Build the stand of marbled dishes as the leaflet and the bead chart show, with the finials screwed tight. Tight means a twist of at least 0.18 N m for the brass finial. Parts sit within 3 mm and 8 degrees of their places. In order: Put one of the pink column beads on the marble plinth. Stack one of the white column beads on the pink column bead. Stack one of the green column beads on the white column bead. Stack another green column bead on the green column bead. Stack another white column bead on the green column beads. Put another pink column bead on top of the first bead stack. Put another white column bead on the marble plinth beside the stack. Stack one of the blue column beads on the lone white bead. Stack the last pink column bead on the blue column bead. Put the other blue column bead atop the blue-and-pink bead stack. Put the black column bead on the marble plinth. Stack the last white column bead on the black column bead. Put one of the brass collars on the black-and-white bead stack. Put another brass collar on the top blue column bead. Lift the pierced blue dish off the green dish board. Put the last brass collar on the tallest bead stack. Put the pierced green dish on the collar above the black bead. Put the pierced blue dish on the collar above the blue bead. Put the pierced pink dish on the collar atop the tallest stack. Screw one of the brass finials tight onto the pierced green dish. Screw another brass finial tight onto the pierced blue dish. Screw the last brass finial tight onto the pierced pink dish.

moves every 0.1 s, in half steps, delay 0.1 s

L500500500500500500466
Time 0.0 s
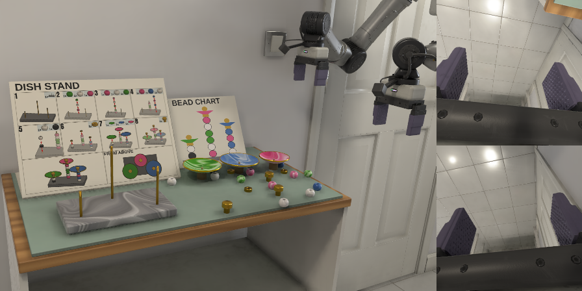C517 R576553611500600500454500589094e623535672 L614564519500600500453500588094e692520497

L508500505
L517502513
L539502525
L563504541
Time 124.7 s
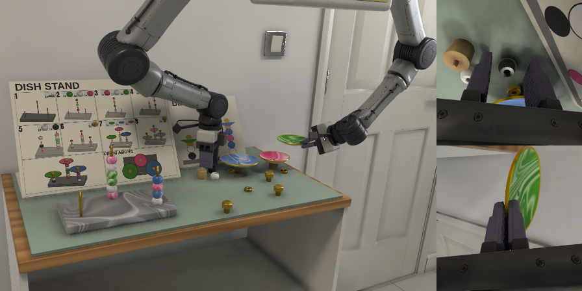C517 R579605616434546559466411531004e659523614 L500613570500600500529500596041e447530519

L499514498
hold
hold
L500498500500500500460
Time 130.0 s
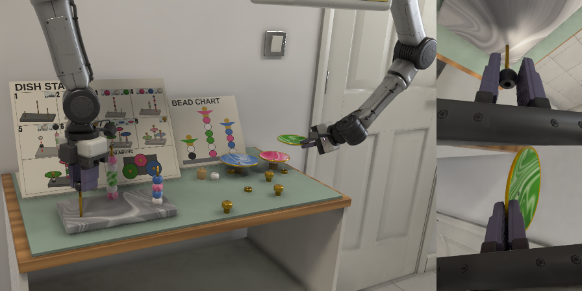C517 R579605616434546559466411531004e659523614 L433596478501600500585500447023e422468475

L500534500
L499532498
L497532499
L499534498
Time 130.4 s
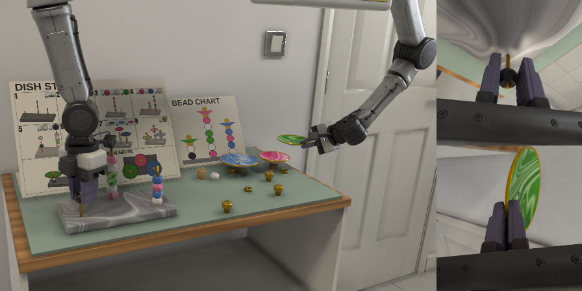C517 R579605616434546559466411531004e659523614 L433603478501600500585500447022e423475476

L499532498e501532516
L499528498e501528513
L497522499e503520508
L499514498e504516502
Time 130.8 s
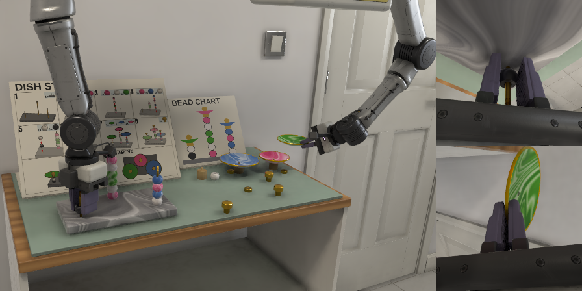C517 R579605616434546559466411532004e659523614 L433609478501600500585500447022e423481479

Le502504499
hold
hold
L500500500500500500518
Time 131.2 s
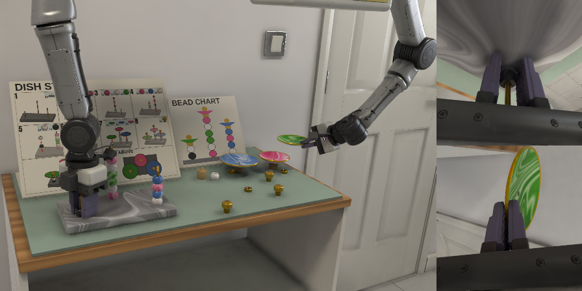C517 R579605616434546559466411531004e659523614 L433610478501600500585500447022e424483479

hold
hold
hold
hold
L500500500
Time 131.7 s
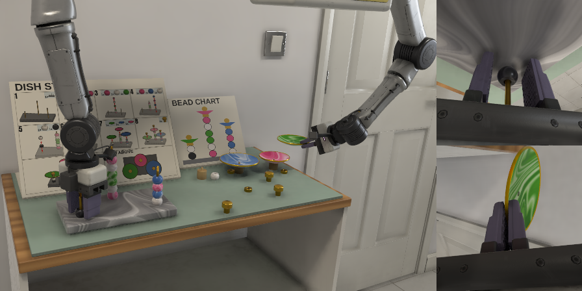C517 R579605616434546559466411531004e659523614 L433610478501600500585500447040e424483479

L500498500
L498488501
L498472501
L498446501
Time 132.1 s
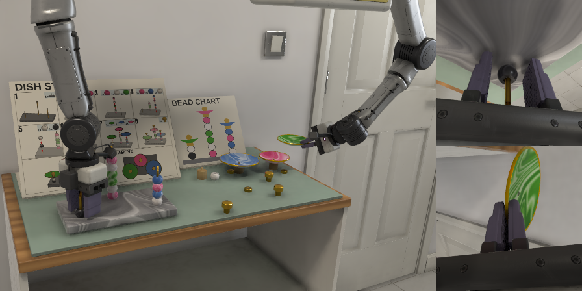C517 R579605616434546559466411531004e659523614 L433609478501600500585500447040e423482479

L503424505500500500504
L511408514500506500500
L523404526500512500500
L533404534500516500500
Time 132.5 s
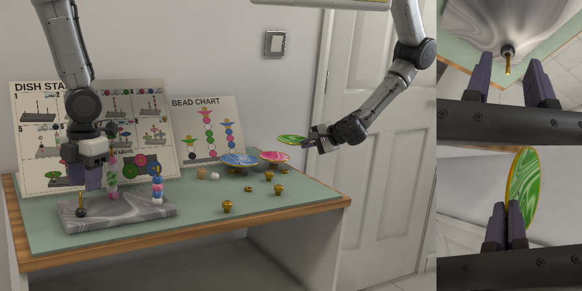C517 R579605616434546559466411531004e659523614 L434592480500600500583500445043e422468475

L539408539500518500497
L549420552500520500500
L558438563502520499500
L570472574501522497500
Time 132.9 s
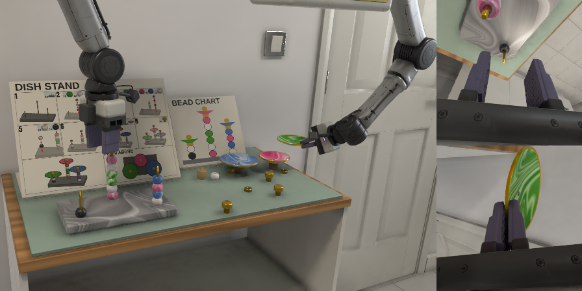C517 R579605616434546559466411531004e659523614 L443574489500600500575500434044e424452470

L574504576499526498500
L575528578500524500500
L572540577500522500500
L569544577502520499500
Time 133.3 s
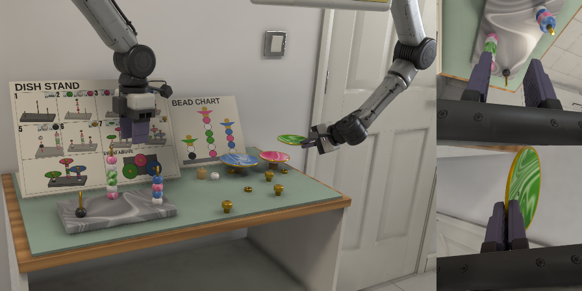C517 R579605616434546559466411531004e659523614 L458576504500600500563499423041e422460473

L569544577502520499500
L568544575500518500500e500604564
L568542578500518500500
L567542581500520500500
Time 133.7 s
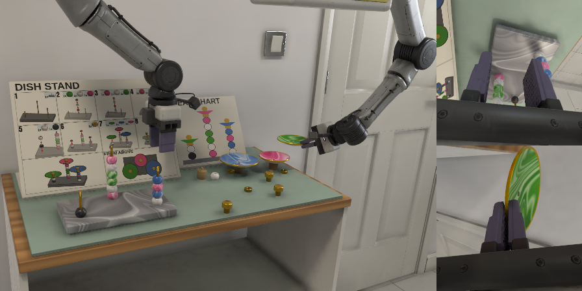C517 R579605616434546559466411531004e659523614 L472585520501600500552499415041e421482484

L569542577500520500500
L568544575500518500500
L567546573500518500500
L568546575500520500500
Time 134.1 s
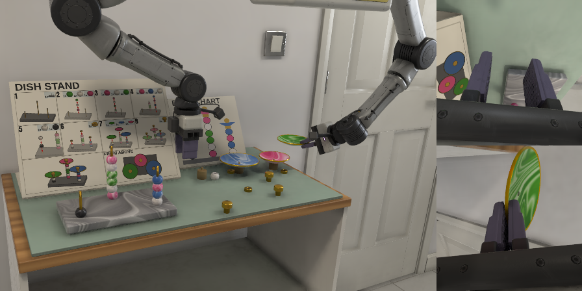C517 R579605616434546559466411531004e659523614 L486594536501600499540499408041e425502499

L567544576500520500500
L562540569500518500500e544560578
L553534559500514500500e541546569
L538524542500510500500
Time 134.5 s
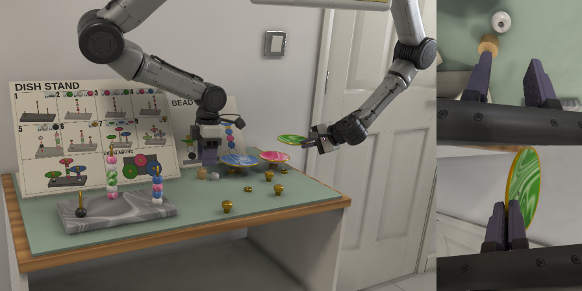C517 R579605616434546559466411531004e659523614 L500603551501600499527499404041e434518516

L523514526500508500500
L509506511
hold
hold
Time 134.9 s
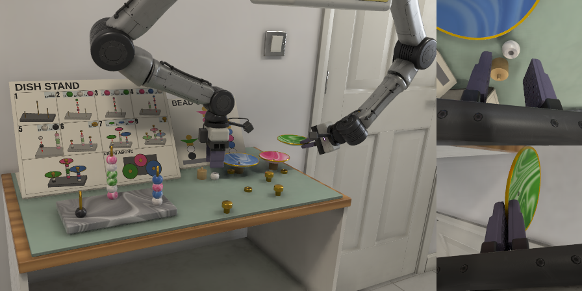C517 R579605616434546559466411531004e659523614 L504606556500600499522499403041e439523523

L500500500
L500502500
L502510499
L501520497
L501534497
L501544497
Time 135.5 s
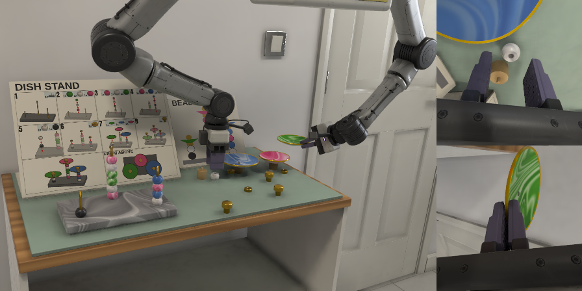C517 R579605616434546559466411531004e659523614 L504608556500600499522499403041e440523523

L503540498
L503528501
hold
L501504502
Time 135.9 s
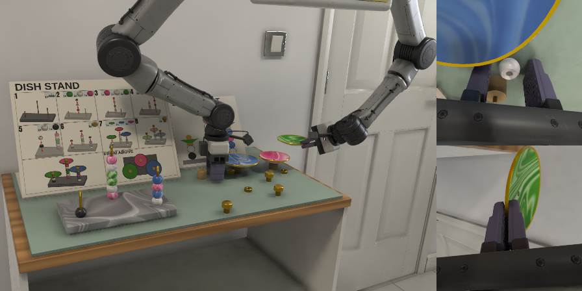C517 R579605616434546559466411531004e659523614 L505616556500600499522499403041e443526524

hold
L500500500503500501460
hold
L499500498500500500500
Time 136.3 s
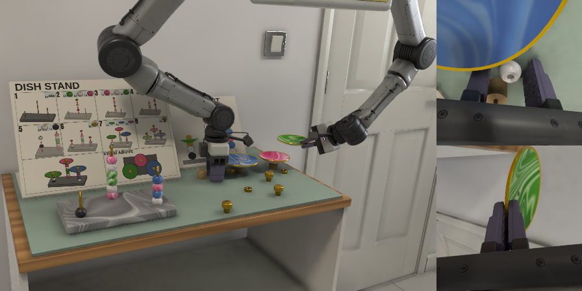C517 R579605616434546559466411531004e659523614 L505616556500600500522500403041e444526524

hold
hold
hold
hold
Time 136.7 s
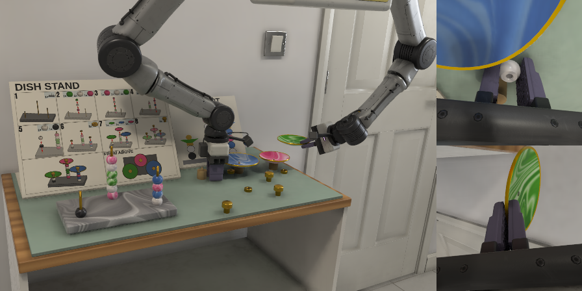C517 R579605616434546559466411531004e659523614 L505616556500600500522500403023e443526523

hold
R499494498 L503494501
R496484498 L506482499
R484478486 L506460499
R463476467500498500500 L502436496
R437482445500496500500 L495426492500496500500
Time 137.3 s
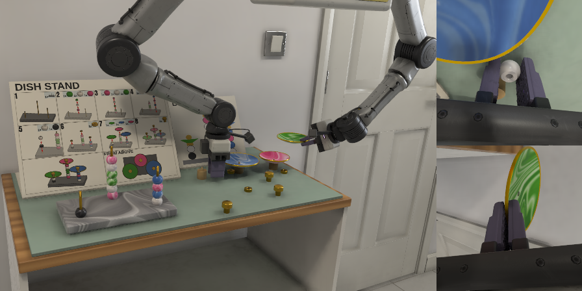C517 R578602615434546559466411531004e660523614 L506612556500600500522500403023e442526523

R423488433501496502500e457540480 L489428486500488500500e469470484
R417494427501494502500e445548476 L482430478500478500500
R415496428500494500500e441548471 L474424469500468500500
R415498428500494500500e439548467 L466428460500466500500
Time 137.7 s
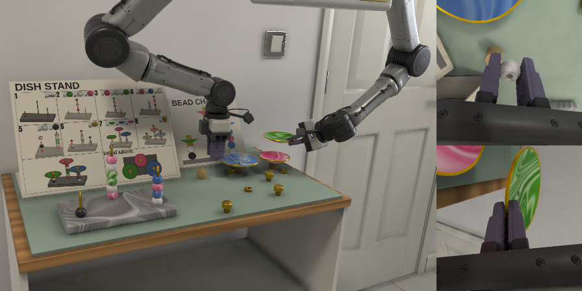C517 R563600603432546558465411530004e652530610 L504597553500600500530500405023e436519519

R415498428500494500500e436546462 L458440456500470500500
R415500428500494500500e432542460 L457456454498470501500
R416500426500496500500e429540455 L460470454498466501500
R416500426500496500500e428536453 L456482452500464500500
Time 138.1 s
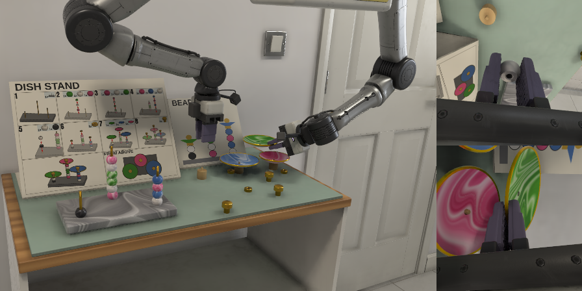C517 R545599588430546555464411528004e639539602 L496584544500600500551500414022e429510507

R417498427500494500500e428532453 L446490440500462500500
R415498428500494500500e427526451 L436490432500462500500
R418500426500494500500e425524448 L431490428500462500500
R417498424500494500500e424518444 L429490429500460500500
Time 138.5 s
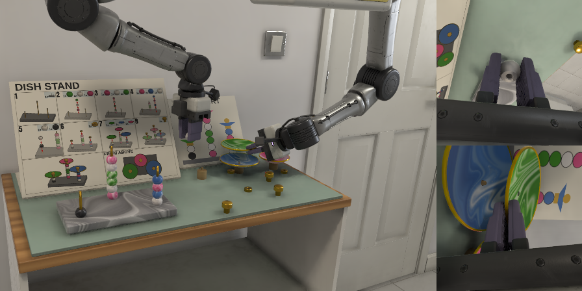C517 R528599572428546552463411527004e623546592 L485581532500600500572500431022e424497493

R417498424500494500500e422514443 L432490429500460500500
R419500428497494499500e422508443 L434488433500462500500
R428508434499494498500e427504444 L437486433500462500500
R447516453500496500500e442500456 L437484433500460500500
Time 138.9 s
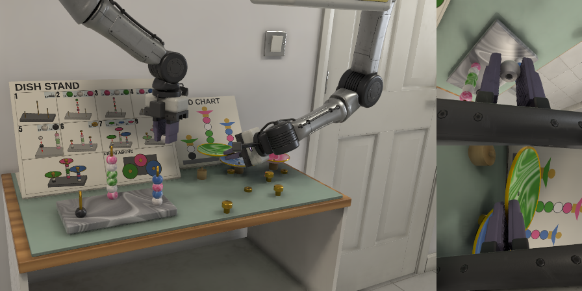C517 R510599557426546549462411526004e607550580 L471579518500600500589500454022e421479481

R473524477 L435486430500460500500
R494522494500498500500 L433488431500460500500
R500512500 L434490428500460500500
L436492432500462500500
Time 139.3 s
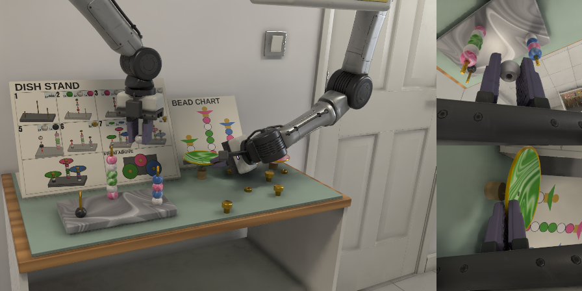C517 R503603550425546548461411525004e599549574 L457576503500600500598500481022e422462474

L442494437500462500500
L451498448500464500500
L461504456500468500500
L462518458500470500500
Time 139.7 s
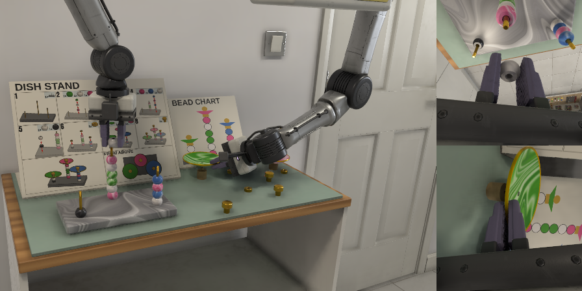C517 R503604550425546548461411525004e598549574 L445575490500600500600500509022e423452471

L457534454500470500500
L454550453500468500500
L460564459498466501500
L468564468498470501500
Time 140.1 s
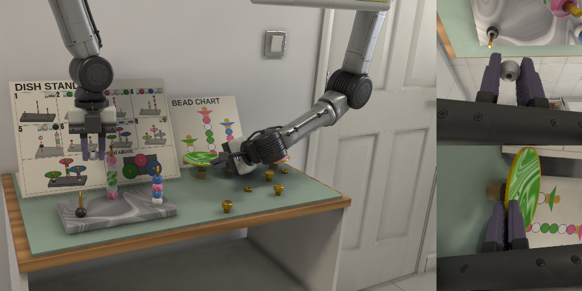C517 R503604550425546548461411525004e599549574 L436581481500600501595499531022e423455471

L480546479500478500500
L487524487500488500500
hold
hold
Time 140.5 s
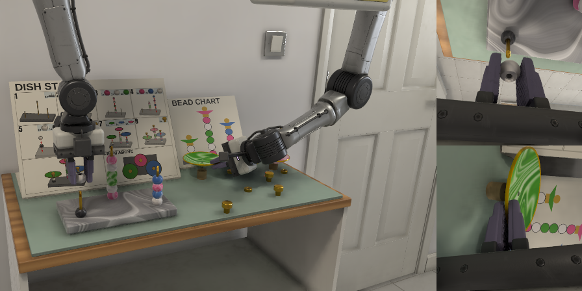C517 R503604550425546548461411525004e599549574 L431591476500600500589499546022e422464473

hold
R502508499498500501500 L502510499500498500500
R502516499 L502522499
R502518499 L503528501
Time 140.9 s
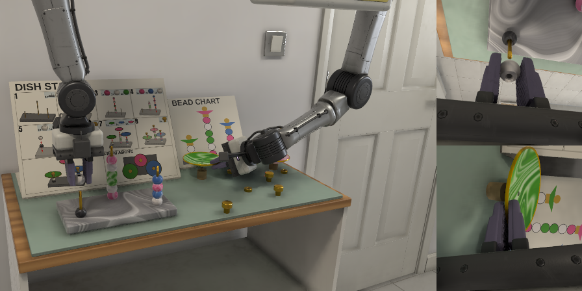C517 R503604550425546547461411525004e598549574 L431592475500600500588500547022e422465474

R502516499 L500528500
R500514500 L500530500
R500512500 L500532500
L502532499
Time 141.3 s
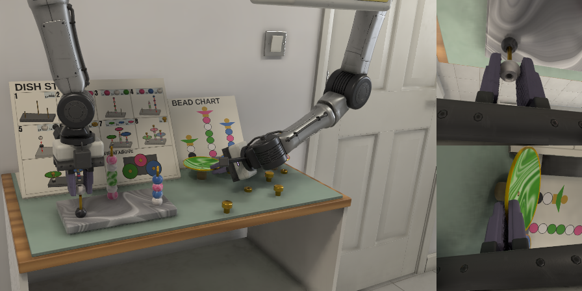C517 R504608550425546547462411525004e597549572 L431598475501600500588499547022e422471476

L503530501501500502500
L503528501
L502522499
L502514499
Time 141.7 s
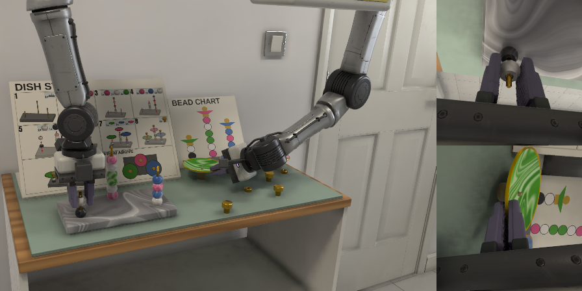C517 R503608550425546547462411525004e597549572 L432604475500600501588500547022e423477477

hold
hold
hold
R500500500500500500522 L501500502499500498518
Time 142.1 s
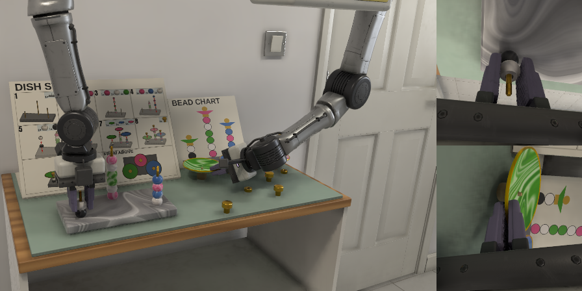C517 R503608550425546547462411525004e597549572 L432606475500600501588500547022e423479477

hold
L503500501500500500500
L502500499
hold
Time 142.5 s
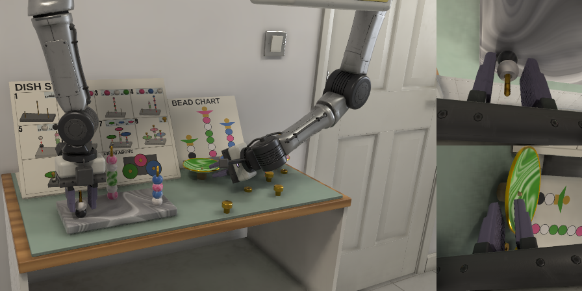C517 R503608550425546547461411525020e597549572 L432606475500600500588500547037e423479477

R500500500
R505498497 L498494501
R515492493 L498482501
R532484487499502498500 L501460502
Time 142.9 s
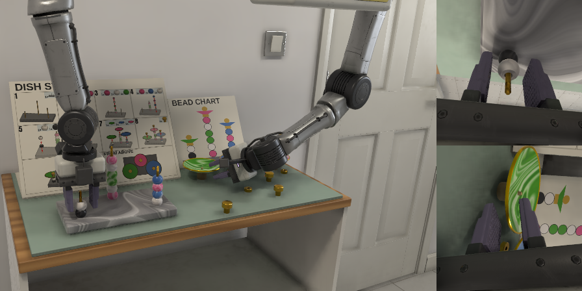C517 R504608550425546547462411525026e597549572 L432605475500600500588500547040e423478477

R550476485500504500500 L505434504
R570472491500508500500 L514414510500500500503
R589472503500514500500 L529406520
R605472512500518500500e583498512 L548414531
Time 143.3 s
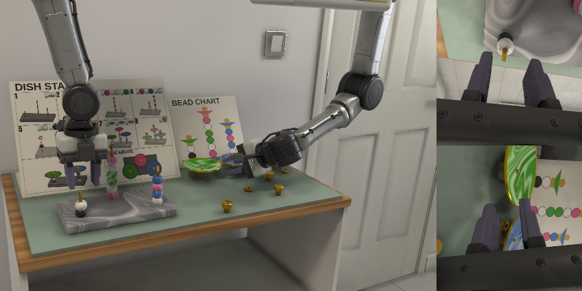C517 R516603548427547550462412527026e607550573 L434591477499600500588500547041e422466474

R610472514501520502500e583494512 L564430542502500499495
R611472515501520502500e584490509 L577456551
R613474514500520500500e586484505 L587486556
R613472514500522500500e585480503 L594508559500500500505
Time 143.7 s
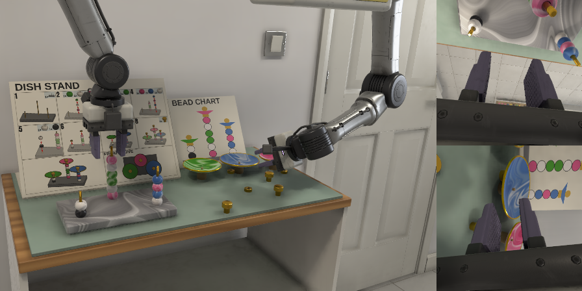C517 R538597551435547559466412533026e624549575 L447578486500600501588500547042e423455471

R612470513501522502500e582478503 L594518559
R612468513501520502500e580474504 L592522556
R611470515502520499500e580470507 L593524555e495592541
R612472517502520499500e577466506 L594524556
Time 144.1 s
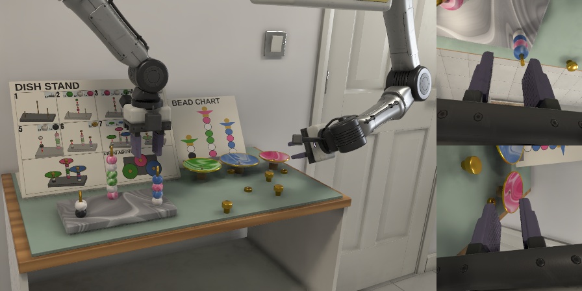C517 R561591554444547568472412537026e642544576 L466582498500600500588500547038e422469475

R612472517500520500500e575464507 L595522561
R608472515500520500500e570462506 L597522560499500498500
R599474511501518502500e560462505 L594522559
R578480508501516502500e547468504 L590520557
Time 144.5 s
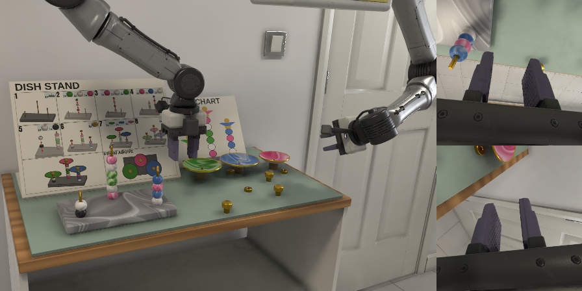C517 R584585557454547575476412541026e658537578 L486586510500600500588500547038e423490486

R554486506502510499500e530478502 L592518556
R529492505502506499500 L591518559
R511496503 L590518557
L588524553
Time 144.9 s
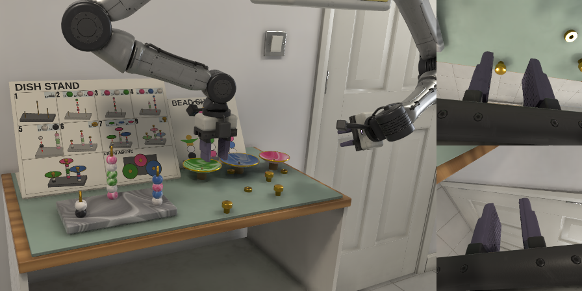C517 R594582558459546578480411542026e665531579 L505590522500600500588500547038e431511499

R499500498 L588532553
L580544552e568572556
L566554541e562556551
L544552529
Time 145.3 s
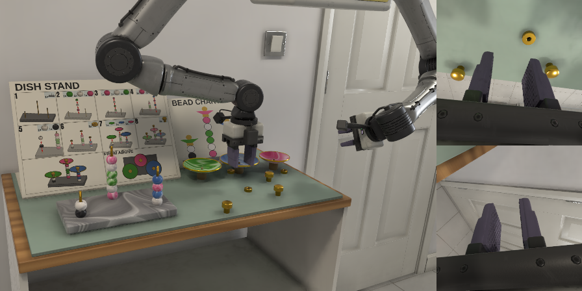C517 R594582558459546579480411542026e665531578 L523598533500600500588500547038e446528510

L527540516
L511524507
L504510502
hold
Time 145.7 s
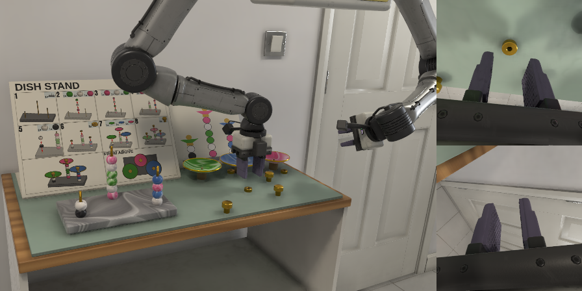C517 R594582558459546579480411542026e665531578 L528606536500600500588500547038e453534515

hold
hold
L498510501
L498522501
L498536501
